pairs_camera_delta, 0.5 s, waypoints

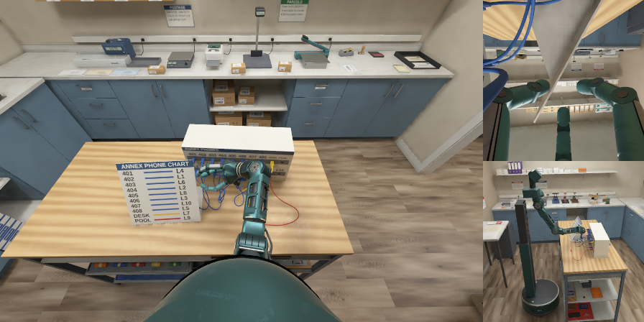R -156 69 761, -97 24 10, -1 34 -94, 41, tips 0 -29 152, 25 14 152, -25 14 152. Base. Head 0 50. Camera 828, 0 -64 -77

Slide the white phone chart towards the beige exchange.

position x=+40 y=-25 z=-16 rotation rx=-10.0 ry=+11.8 rz=+9.1 grip=+1 thumb thumb_x=+0 thumb_y=+0 thumb_z=+0 index index_x=+0 index_y=+0 index_z=+0 middle middle_x=+0 middle_y=+0 middle_z=+0 | base forward=+0 left=+0 turn_left=+0.0
